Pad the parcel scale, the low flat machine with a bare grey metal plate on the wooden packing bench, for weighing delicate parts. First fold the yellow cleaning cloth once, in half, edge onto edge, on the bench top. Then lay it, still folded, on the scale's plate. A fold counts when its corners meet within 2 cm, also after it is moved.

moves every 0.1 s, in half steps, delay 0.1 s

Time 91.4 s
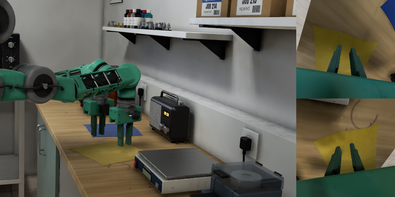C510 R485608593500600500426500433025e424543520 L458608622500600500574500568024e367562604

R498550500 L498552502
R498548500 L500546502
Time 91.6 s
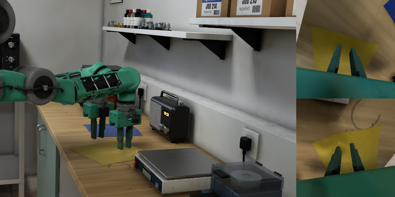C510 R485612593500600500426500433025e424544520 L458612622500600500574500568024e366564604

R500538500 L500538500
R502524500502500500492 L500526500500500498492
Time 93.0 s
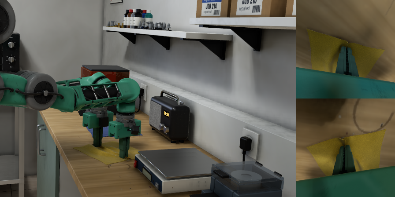C510 R485620593500600501426500433002e425547520 L458620622500600500574500568002e365566604

hold
R497486495 L495488497
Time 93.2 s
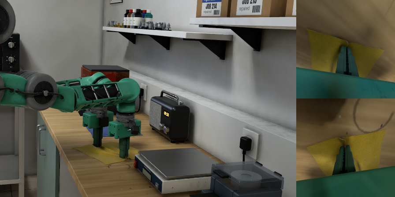C510 R485620593500600501426500433002e425547520 L458620622500600500574500568002e365566604

R495466495 L493468496
R492438492 L490438491
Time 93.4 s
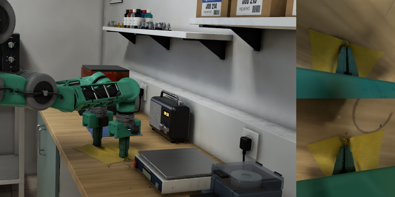C510 R485619593500600500426500432002e424547520 L458619622500600500574500568002e365566604

R490418490 L488418489
R483404484e485492484 L483404484
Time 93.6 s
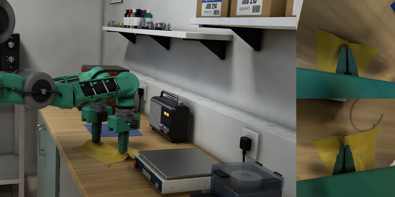C510 R484615592500600500426500433002e424546519 L457615621500600500574500568002e365565604

R478398479e485502484 L476398480e496478499
R469404473e482512481 L469404473
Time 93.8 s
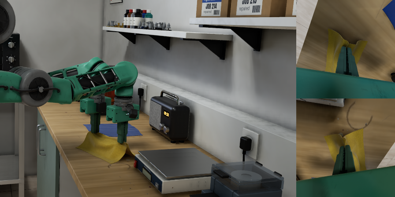C510 R482604590500600501426501433002e422545517 L455604620500600500574500568002e364563604

R464414469e480512479 L464414469
R459440464e477516474 L461440464
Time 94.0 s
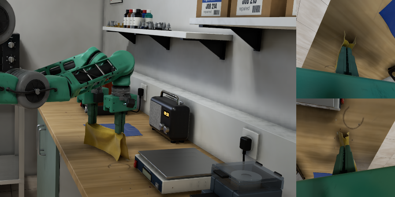C510 R480595588500600501426501433002e420546516 L452595617501600500574499568002e363561604

R464474469e480518479 L465474472
R500514500e505518505 L500514502e498494500
